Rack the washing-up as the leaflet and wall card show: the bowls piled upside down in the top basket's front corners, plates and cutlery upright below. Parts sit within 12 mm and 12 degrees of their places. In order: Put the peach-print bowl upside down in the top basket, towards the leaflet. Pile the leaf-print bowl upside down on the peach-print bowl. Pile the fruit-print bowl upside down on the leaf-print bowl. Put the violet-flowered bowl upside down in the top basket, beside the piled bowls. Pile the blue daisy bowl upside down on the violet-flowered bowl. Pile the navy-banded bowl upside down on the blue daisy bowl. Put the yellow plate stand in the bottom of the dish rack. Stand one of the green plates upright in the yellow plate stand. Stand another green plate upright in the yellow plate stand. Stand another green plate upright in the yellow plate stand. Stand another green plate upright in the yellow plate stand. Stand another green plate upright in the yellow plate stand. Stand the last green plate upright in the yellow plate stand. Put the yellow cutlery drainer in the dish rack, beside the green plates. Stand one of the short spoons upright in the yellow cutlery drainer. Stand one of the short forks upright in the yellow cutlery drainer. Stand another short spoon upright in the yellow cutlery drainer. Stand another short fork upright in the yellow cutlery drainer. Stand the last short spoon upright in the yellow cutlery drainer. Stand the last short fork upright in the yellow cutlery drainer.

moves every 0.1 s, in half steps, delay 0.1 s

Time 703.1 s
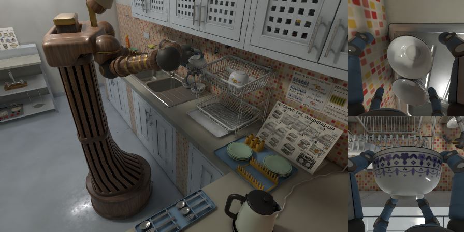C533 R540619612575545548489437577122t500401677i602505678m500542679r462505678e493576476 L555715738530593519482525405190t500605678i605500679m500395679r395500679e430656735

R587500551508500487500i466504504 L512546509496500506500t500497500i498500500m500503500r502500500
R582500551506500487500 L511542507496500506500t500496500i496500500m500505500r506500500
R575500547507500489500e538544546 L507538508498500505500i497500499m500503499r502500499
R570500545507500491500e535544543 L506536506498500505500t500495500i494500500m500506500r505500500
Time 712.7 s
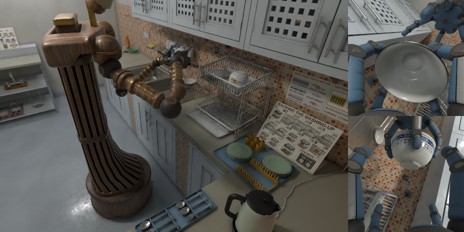C533 R517628643522519596554416505195t500391679i610501679m500610679r390500679e491645477 L511632674573463443437494423134t500578679i572500679m500425679r420499679e377715686

R476508511516498514500
hold
hold
hold
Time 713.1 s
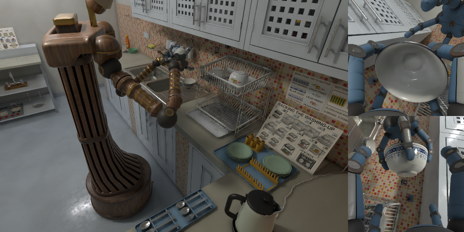C533 R513629645520512597561421498195t500391679i610501679m500610679r390500679e488654478 L511632674573463443437494423134t500578679i572500679m500425679r420499679e377715686

hold
hold
R496500501
Li477499496r526500498
hold
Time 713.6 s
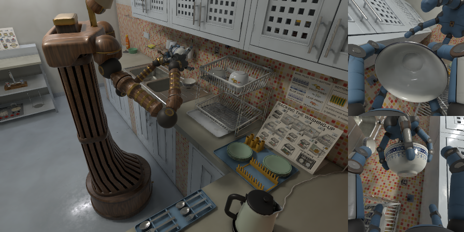C533 R513630645520512597561420498195t500391679i610501679m500610679r390500679e488654478 L511632674573463443437494423133t500578678i572499679m500425679r420499679e377715686

R498498501
hold
R497498503
R500498523
R504500545
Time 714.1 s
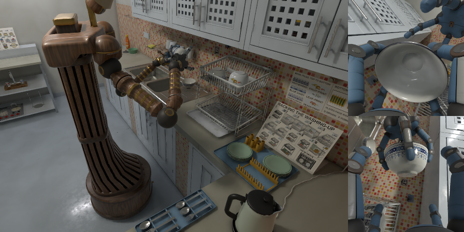C533 R514629647520512597561420498195t500391679i610501679m500610679r390500679e490654481 L511632674573463443437494423133t500578678i572499679m500425679r420499679e377715686

R505502556499500498500
R505502556
R505502554
R504502552499502498500e522510556
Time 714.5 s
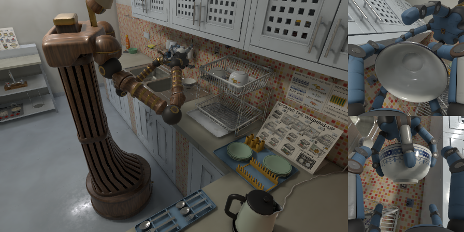C533 R516630660519513597560420499195t500391679i610501679m500610679r390500679e496658494 L511632675573463443437494423133t500578678i572499679m500425679r420499679e377715686

R504502552
R505500549
R502500529501500497500
hold
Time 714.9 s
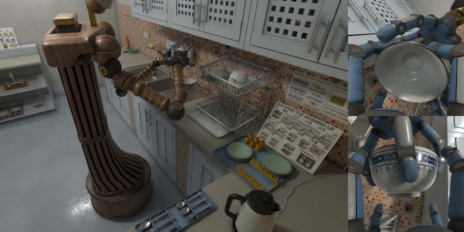C533 R517631670520513597559419499195t500391679i610501679m500610679r390500679e499659504 L511632675573463443437494423133t500578678i572499679m500425679r420499679e377715685

R499498496
Rt500503500i497499500m500497500r503500500
Rt500505500i494499500m500494500r506500500
Rt500505500
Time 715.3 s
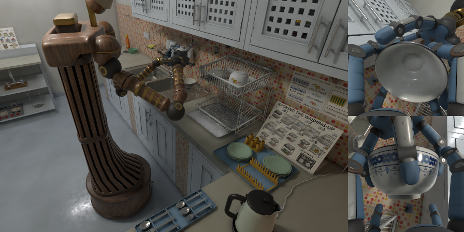C533 R517631669520512597559419498194t500393679i607500679m500607679r393500679e499659504 L511632674573463443437494423133t500578678i572499679m500425679r420499679e377715685

R497498499t500499500i495500500m500495500r505500500
Ri495500500m500495500r505500500
Ri495500500m500495500r505500500
Ri495500500m500495500r505500500
Ri495500500m500495500r505500500
Ri501500500m500495500r505500500
Ri501500500m500495500r505500500
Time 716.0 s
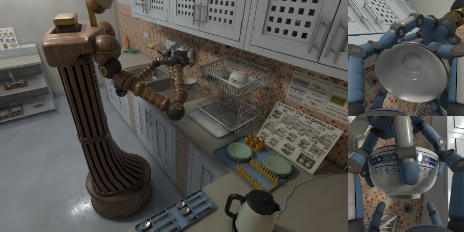C533 R517631669520513597559419498184t500391679i599500679m500595679r405500679e499659504 L511632674573463443437494423133t500578678i572499679m500425679r420499679e377715685

Rm500495500r505500500
R499498496m500495500r505500500
Rm500495500r505500500
Rm500495500r505500500
Rm500495500r505500500
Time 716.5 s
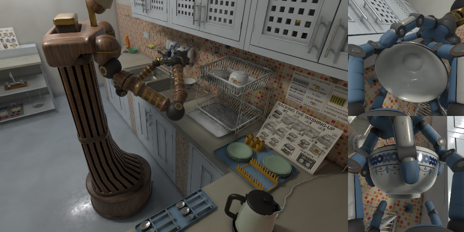C533 R518631669520512597559419498177t500391678i600500679m500587679r413500679e499659504 L511632674573463443437494423133t500578678i572499679m500425679r420499679e377715685

Rm500495500r505500500
R499500498m500495500r505500500
Rm500495500r505500500
R497498499m500495500r505500500
Rm500495500r505500500
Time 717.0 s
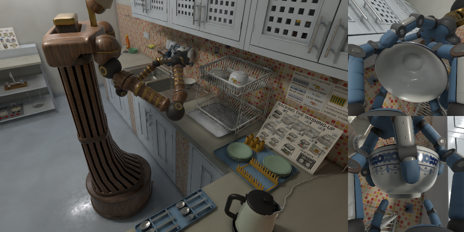C533 R518631669520512597559419498171t500391678i601500678m500582679r418500679e499659504 L511632674573463443437494423133t500578678i572499679m500425679r420499679e377715685

Rm500495500r505500500
Rm500495500r505500500
Rm500495500r505500500
R497500499m500495500r505500500
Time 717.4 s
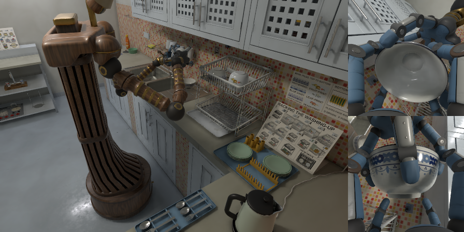C533 R518631669520513597559419498166t500391678i601500678m500576679r424500679e499659504 L511632674573463443437494423133t500578678i572499679m500425679r420499679e377715685

Rm500495500r505500500
Rm500495500r505500500
R499498498m500495500r505500500
Rm500495500r505500500
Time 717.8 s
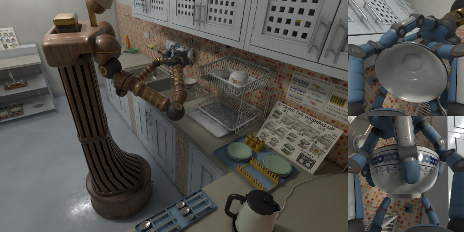C533 R518631669520513597559419498160t500391678i601500678m500571679r429500679e499659504 L511632674573463443437494423133t500578678i572499679m500425679r420499679e377715685

R497498499m500495500r505500500
Rm500495500r505500500
R497500499m500495500r505500500
Rm500495500r505500500
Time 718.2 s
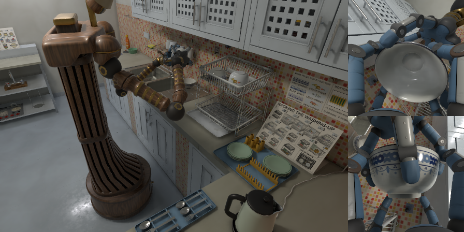C533 R518631669520513597559419498155t500390678i601500678m500565679r435500679e499659504 L511632674573463443437494423133t500578678i572499679m500425679r420499679e377715685

R499498498m500495500r505500500
Rm500495500r505500500
R499498498m500495500r505500500
Rm500495500r505500500
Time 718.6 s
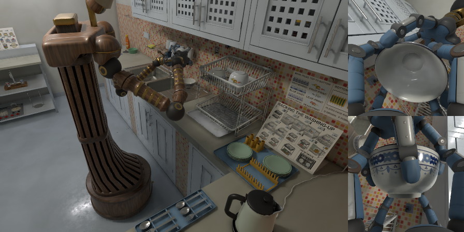C533 R518631669520513597559419498150t500390678i601500678m500560679r440500679e499659503 L511632674573463443437494423133t500578678i572499679m500425679r420499679e377715685

Rm500495500r505500500
Rm500495500r505500500
Rm500495500r505500500
Rm500495500r505500500
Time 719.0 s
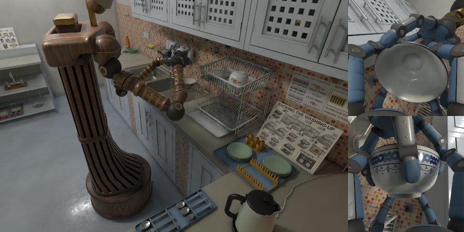C533 R518631669520513597559419498144t500390678i602500678m500554679r446500679e499659503 L511632674573463443437494423133t500578678i572499679m500425679r420499679e377715685

Rm500495500r505500500
R496498499m500495500r505500500
Rm500495500r505500500
Rm500495500r505500500 Li478499497m500525497
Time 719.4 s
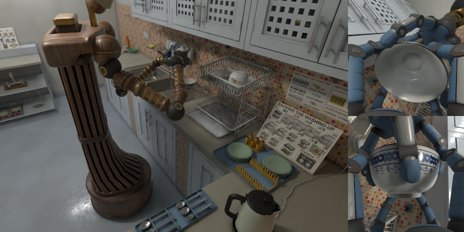C533 R518631669520513597559419498139t500390678i602500678m500548679r452500679e499659504 L511632674573463443437494423133t500578678i572499679m500425679r420499679e377715685

Rm500495500r505500500
Rm500495500r505500500
Rm500495500r505500500
Rm500495500r505500500
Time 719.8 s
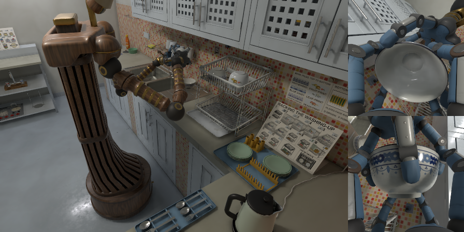C533 R518631669520513597559419498133t500390678i602500678m500543679r457500679e499659504 L511632674573463443437494423133t500578678i572499679m500425679r420499679e377715685

Rm500495500r500501500
R497498499500500500500m500499500r499500500
Rt500525502i483500503m500488495r514500495
Rt500536502i467500504m500475489r528500488
Rt500541502i456500503m500467483r535500483
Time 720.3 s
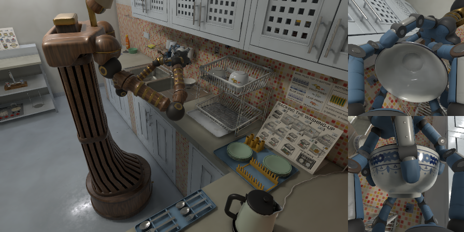C533 R518631669520513597559419499126t500394678i600501678m500540679r459501679e499659504 L511632674573463443437494423133t500578678i572499679m500425679r420499679e377715685

Rm500466483r533497484 L497498499
Rt500535503i457497502m501465482
Ri459496503m501467484
hold
Ri460497502 L496500499t500487500i480500498m500523498r523500499
Lt500494500i491500500m500510500r511500500
Rt500533503i462497502m502468484r531496485 Lt500501500i500500501m500500501r499500500
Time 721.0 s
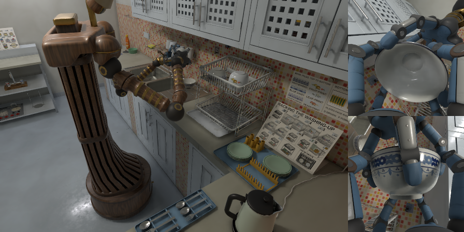C533 R518631669520512597559419498123t500398677i599503679m499540679r460503678e499660504 L512632674573462444437494422137t500579679i573499679m500423679r419499679e377715685

Ri462497503m502469485r530496486 Li501500500m500499500
Ri463497503 Lt500501500i501500500m500499500r498500500
Lt500502500i502500500m500498500r498500500
Rt500532504m502468485 Lt500504500i503500500m500497500r497500500
Ri464498503 Lt500510500i515501500m500489500r491501500
Lt500513500i519501500m500485500r487501500
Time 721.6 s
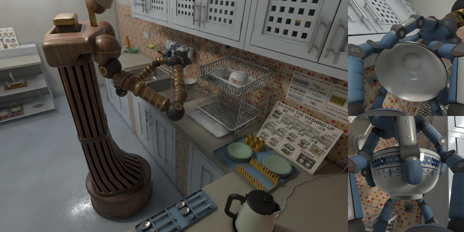C533 R518631669520513597559419498123t500398677i599503679m499541679r460503679e499659504 L511632674573462443437494423142t500582679i576499679m500421679r416499679e377715685

Lt500515500i521501499m500482500r483501500
Lt500511500i514500499m500487500
Lt500507500r495500499
Li503500500
